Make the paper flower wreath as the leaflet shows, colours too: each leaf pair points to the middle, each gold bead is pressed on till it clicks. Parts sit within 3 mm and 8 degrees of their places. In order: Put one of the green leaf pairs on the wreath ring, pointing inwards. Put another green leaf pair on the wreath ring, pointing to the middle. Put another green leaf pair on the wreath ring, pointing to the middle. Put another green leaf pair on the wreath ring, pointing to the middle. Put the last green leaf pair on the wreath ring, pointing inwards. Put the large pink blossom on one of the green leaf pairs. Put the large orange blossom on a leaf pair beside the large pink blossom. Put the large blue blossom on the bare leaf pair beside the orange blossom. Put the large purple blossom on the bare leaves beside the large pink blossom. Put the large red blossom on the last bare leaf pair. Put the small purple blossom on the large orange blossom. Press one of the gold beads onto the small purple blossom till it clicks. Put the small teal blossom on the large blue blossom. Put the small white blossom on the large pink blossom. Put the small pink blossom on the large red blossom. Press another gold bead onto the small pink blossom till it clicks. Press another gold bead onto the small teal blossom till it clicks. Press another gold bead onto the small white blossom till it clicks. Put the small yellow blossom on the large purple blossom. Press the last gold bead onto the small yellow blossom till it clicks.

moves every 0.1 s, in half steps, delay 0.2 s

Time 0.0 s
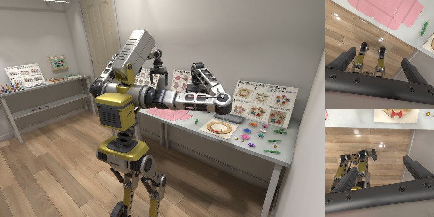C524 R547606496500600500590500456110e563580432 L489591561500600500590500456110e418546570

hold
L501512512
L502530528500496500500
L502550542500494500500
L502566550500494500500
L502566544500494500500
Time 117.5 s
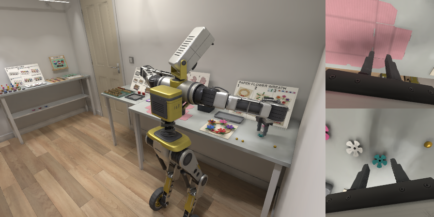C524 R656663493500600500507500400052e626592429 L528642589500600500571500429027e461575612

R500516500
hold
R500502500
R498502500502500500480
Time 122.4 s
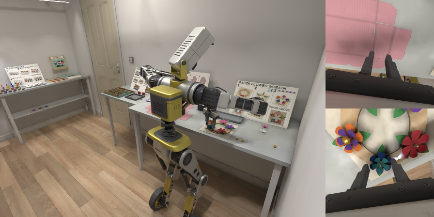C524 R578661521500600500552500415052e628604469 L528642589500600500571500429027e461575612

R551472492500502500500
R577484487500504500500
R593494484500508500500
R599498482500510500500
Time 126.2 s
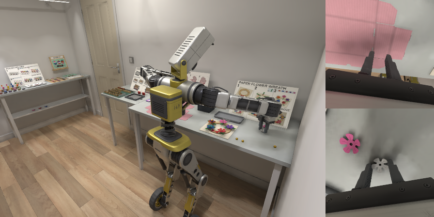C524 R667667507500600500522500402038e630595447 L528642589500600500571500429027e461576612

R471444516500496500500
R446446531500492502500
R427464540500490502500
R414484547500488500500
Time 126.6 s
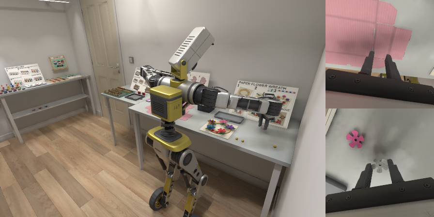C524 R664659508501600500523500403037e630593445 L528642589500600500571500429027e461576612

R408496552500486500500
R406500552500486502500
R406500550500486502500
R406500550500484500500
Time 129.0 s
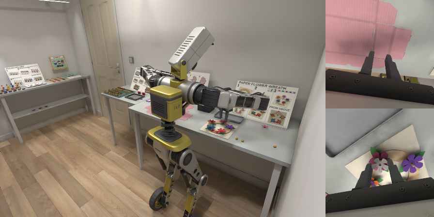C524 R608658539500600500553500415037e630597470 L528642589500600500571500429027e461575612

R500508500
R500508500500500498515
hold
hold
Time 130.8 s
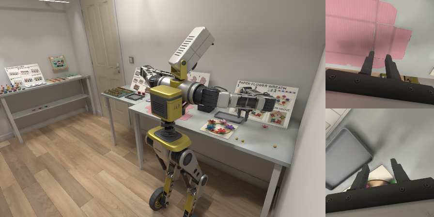C524 R642656531499600500540500408052e631594460 L528642589500600500571500429027e461575612

R604502475500514500500
R594506478500514498500
R581512481500514498500
R557518487500512498500
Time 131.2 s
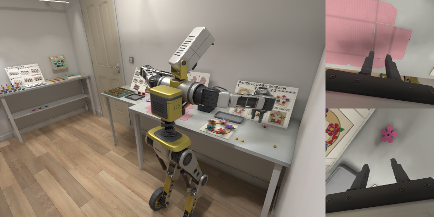C524 R666656525499600500529500404052e631593462 L528642589500600500571500429027e461575612

R532524493500508498500
R514516499500504498500
hold
hold
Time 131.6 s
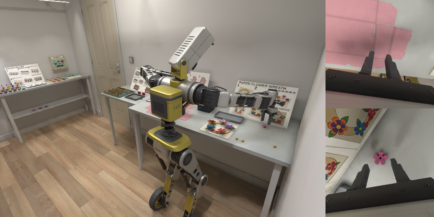C524 R679660522499600500520500402052e630594469 L528642589500600500571500429027e461575612

hold
R500516500
R498530498500498500500
R498530498
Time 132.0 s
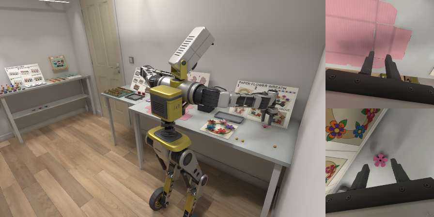C524 R679660522500600500520500402052e630595470 L528642589500600500571500429027e461575612

R500522498
R500516500
R500508500
R500502500
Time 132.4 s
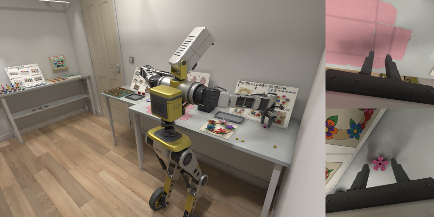C524 R679666521500600500521500402052e630597471 L528642589500600500571500429027e461575612

R500500500500500500479
hold
hold
hold
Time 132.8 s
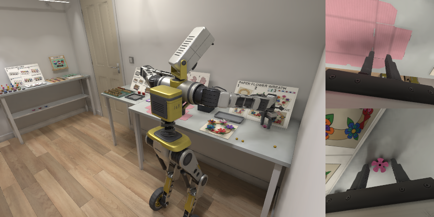C524 R679667521500600500521500402052e629598471 L528642589500600500571500429027e461575612

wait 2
R498480500500500500490
R494458499
R471444494500502500500
R445446491500506500500
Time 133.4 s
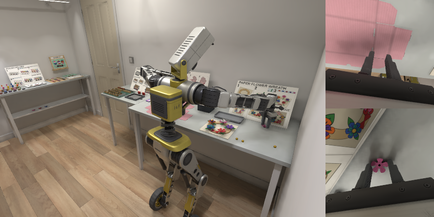C524 R679665522500600500521500402038e630597470 L528642589500600500571500429027e461575612

R423462486500508500500
R408482484500508502500
R402496482500508502500
R400500482500510502500
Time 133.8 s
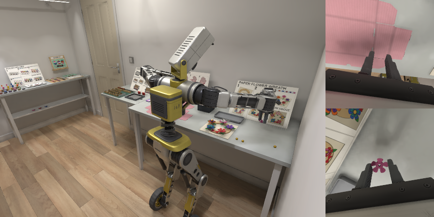C524 R668655520501600500517500401037e632592458 L528642589500600500571500429027e461575612

R398502482500510502500
R398502484498510502500
R400502484498510502500e496494474
R400502482500508502500
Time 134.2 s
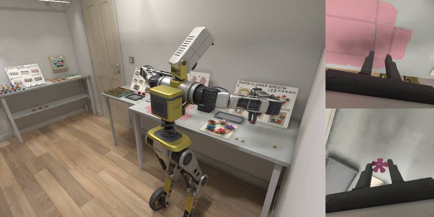C524 R647654516501600501511500401037e630592445 L528642589500600500571500429027e461575612

R400500482500508502500
R398502482500510502500
R400502484500510502500
R402502484500508502500
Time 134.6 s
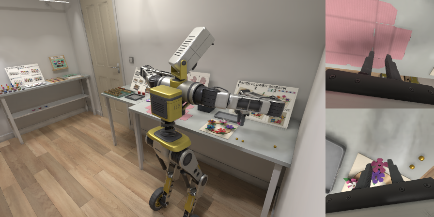C524 R625654512501600500504500400037e629592440 L528642589500600500571500429027e461576612

R410502485500508502500
R423504486498510500500
R441508491498508500500
R461510495
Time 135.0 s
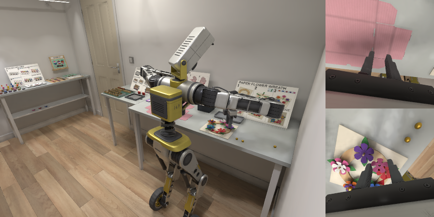C524 R604654508500600501497501400037e629594441 L528642589500600500571500429027e461576612

R482508496500502502500
R494504499
hold
hold
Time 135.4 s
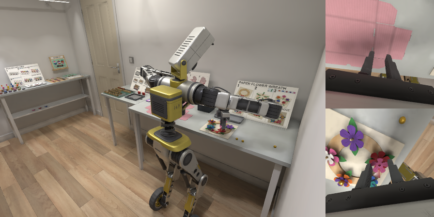C524 R595656507500600500493500400037e629597444 L528642589500600500571500429027e461576612

hold
R500504502
R502508502
R500510500500502500500
R500510500
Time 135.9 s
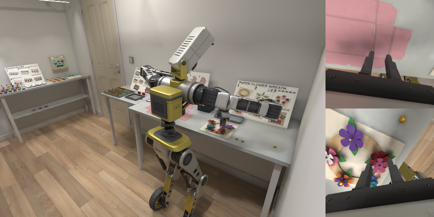C524 R595657507500600500493500400037e629597444 L528642589500600500571500429027e461576612

R500510500
R500510500
R500510500
R500508500
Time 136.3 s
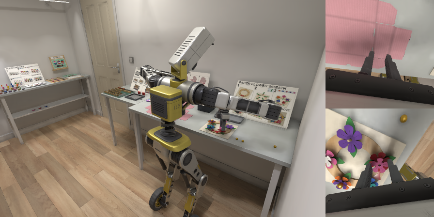C524 R595659507500600500492500400037e629598444 L528642589500600500571500429027e461576612

R500508500
R500508500500500500515
R500506500
hold
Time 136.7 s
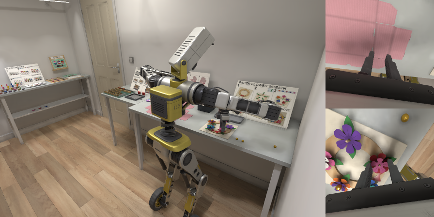C524 R595661507500600500492500400037e629599444 L528642589500600500571500429027e461576612

hold
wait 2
R508484497
R517472493500500500474
R541474483
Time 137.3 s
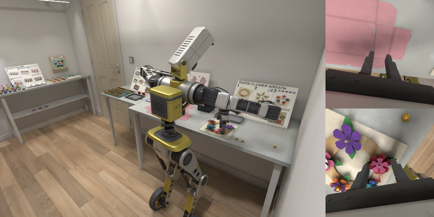C524 R595661507500600500492500400052e629599444 L528642589500600500571500429027e461576612

R560482471
R569492458
R566498448
R559500439
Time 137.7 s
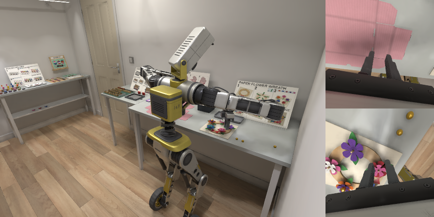C524 R603656503500600500492500400026e628594436 L528642589500600500571500429027e461576612

R550502432
R538508433
R527514440
R517518458
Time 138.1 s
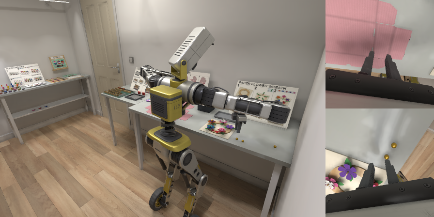C524 R616656490500600500492500400026e621589419 L528642589500600500571500429027e461576612

R508520475
R503514490
hold
hold
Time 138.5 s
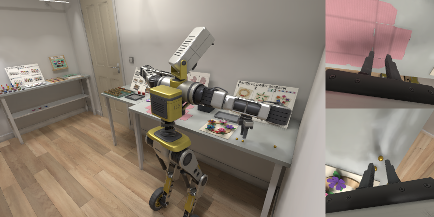C524 R620660481500600500492500400026e615586411 L528642589500600500571500429027e461576612

hold
R500516500
R500530500
R500530500
R500522500
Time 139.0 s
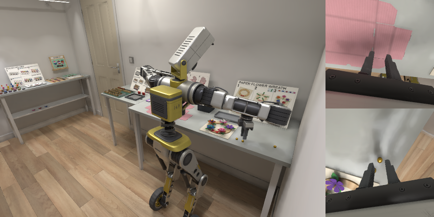C524 R621662481500600500492500400026e615587411 L528642589500600500571500429027e461576612

R500514500
R500508500
hold
hold
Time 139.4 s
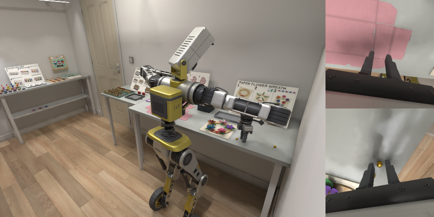C524 R621667480500600500492500400026e616588412 L528642589500600500571500429027e461576612

R500500500500500500481
hold
hold
hold
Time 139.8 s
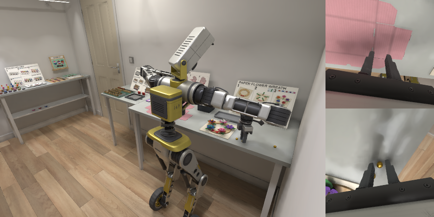C524 R621667480500600500492500400021e616588412 L528642589500600500571500429027e461576612

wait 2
R500480502
R499458506
R490446525
R482448546e525500534
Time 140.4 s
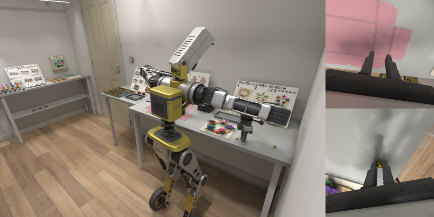C524 R621666481500600500492500400013e616588412 L528642589500600500571500429027e461576612

R469464567e539510557
R456482576e545518577
R440494573
R433498564
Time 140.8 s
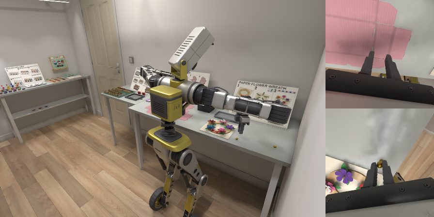C524 R617655490500600500492500400013e621588419 L528642589500600500571500429027e461575612

R432502550
R435506538
R450510524
R467510515
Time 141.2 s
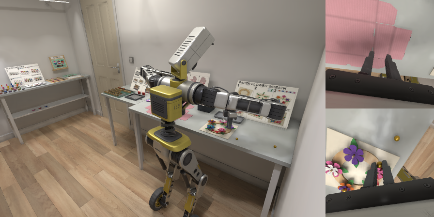C524 R603655504500600500492500400013e628593436 L528642589500600500571500429027e461575612

R482506505
hold
R500500500
hold
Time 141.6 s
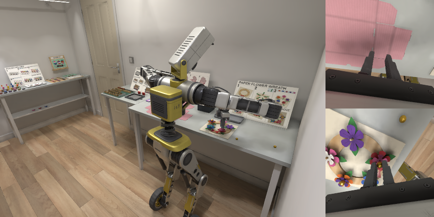C524 R595656507500600500492500400013e629597444 L528642589500600500571500429027e461575612

hold
R500504500
R500508500
R500510500
R500510500
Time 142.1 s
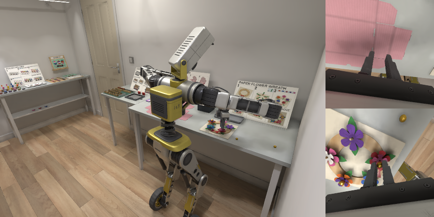C524 R595657507500600500492500400013e629597444 L528642589500600500571500429027e461575612

R500510500
R500510500
R500510500
R500510500
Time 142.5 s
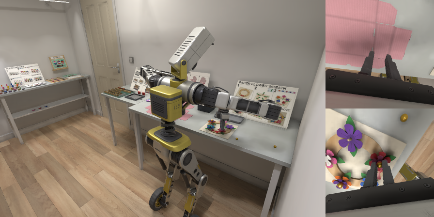C524 R595659507500600500492500400013e629598444 L528642589500600500571500429027e461575612

hold
hold
R500504500
R500502500
hold
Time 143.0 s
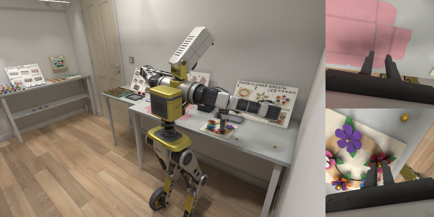C524 R595660507500600500492500400013e629598444 L528642589500600500571500429027e461575612

hold
R498502502500500500514
hold
R500500500
hold
R500500500
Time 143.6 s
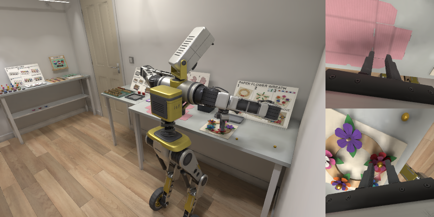C524 R595660507500600500492500400027e629599444 L528642589500600500571500429027e461575612

hold
R500500500
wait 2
R513488493
R531476483
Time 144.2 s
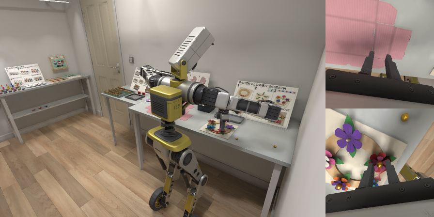C524 R595660507500600500492500400027e629599444 L528642589500600500571500429027e461575612

R554478469
R571488460
R582496453
R586498451
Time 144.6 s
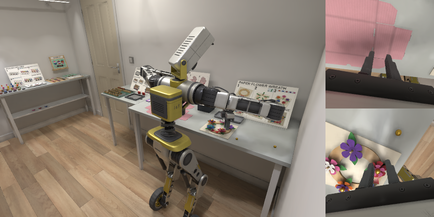C524 R603656502500600500492500400027e628595437 L528642589500600500571500429027e461575612

R588500446
R586500445
R584500445
R584500443
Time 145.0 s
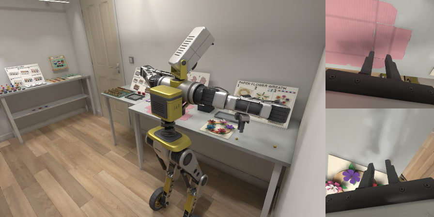C524 R622656491500600500492500400027e622590421 L528642589500600500571500429027e461575612

R583500441
R583500441
R581500441
R579502441
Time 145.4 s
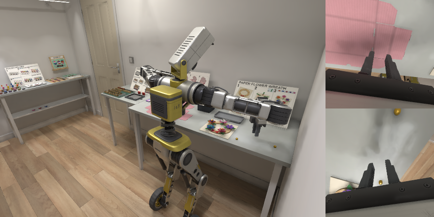C524 R641656479499600500492500400027e617586413 L528642589500600500571500429027e461575612

R574506444
R562512453
R541520466
R523524482
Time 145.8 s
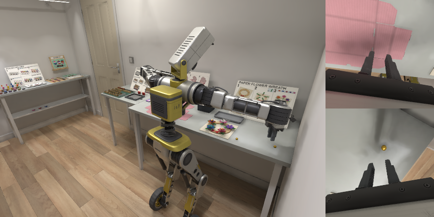C524 R657657466499600500492500400027e615585410 L528642589500600500571500429027e461575612

R509516493
R504504498500500498500
hold
hold
